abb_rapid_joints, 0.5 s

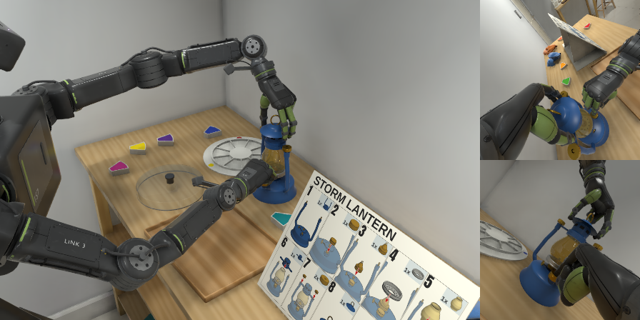R joints 55 -4 -66 57 -163 10 -149, 620 215 68, 46 52 -72, 48 53 70, 0, tips 21 44 81, 17 49 125, 6 44 74, -10 40 66, -22 38 60. L joints 95 31 -81 39 111 -76 -49, 654 255 209, 0 0 -100, -56 83 0, 77, tips 15 -2 125, 24 -94 126, 6 -93 125, -10 -42 56, -22 -42 51. Torso joints 362. Base. Camera 482 -962 870, 5 85 -53, 100 -7 -2
T_ROB_R: MoveAbsJ [55.5,-3.8,-66.4,57.1,-163.0,10.0,-148.6], vmax, fine, tool0;
T_ROB_R: g_MoveTo 0.0;
T_ROB_R: Set_thumb [21.1,43.8,80.6];
T_ROB_R: Set_index [16.9,49.2,125.0];
T_ROB_R: Set_middle [5.7,43.9,74.2];
T_ROB_R: Set_ring [-10.1,40.3,66.2];
T_ROB_R: Set_little [-22.1,38.5,59.8];
T_ROB_L: MoveAbsJ [95.4,31.4,-80.9,39.4,111.1,-76.0,-48.6], vmax, fine, tool0;
T_ROB_L: g_MoveTo 76.9;
T_ROB_L: Set_thumb [15.2,-1.7,125.2];
T_ROB_L: Set_index [23.6,-94.2,125.8];
T_ROB_L: Set_middle [6.3,-93.0,125.5];
T_ROB_L: Set_ring [-10.5,-42.3,55.9];
T_ROB_L: Set_little [-22.0,-41.5,50.7];
Set_torso [362.3];
Set_base [0.0,0.0,0.0];

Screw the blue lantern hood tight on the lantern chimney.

T_ROB_R: MoveAbsJ [55.2,-4.4,-67.2,54.8,-162.9,9.5,-148.8], vmax, fine, tool0;
T_ROB_R: Set_thumb [21.1,43.9,80.6];
T_ROB_R: Set_index [19.9,34.2,118.3];
T_ROB_R: Set_ring [-10.3,39.5,66.5];
T_ROB_R: Set_little [-21.8,39.1,60.3];
T_ROB_L: MoveAbsJ [95.9,24.4,-78.9,24.1,113.0,-84.0,-63.5], vmax, fine, tool0;
T_ROB_L: g_MoveTo 61.9;
T_ROB_L: Set_thumb [15.8,-8.1,125.2];
T_ROB_L: Set_index [23.2,-92.6,125.8];
T_ROB_L: Set_middle [6.4,-90.3,125.5];
T_ROB_L: Set_ring [-10.7,-42.5,55.7];
T_ROB_L: Set_little [-21.6,-41.5,50.6];
Set_base [0.0,0.1,0.0];
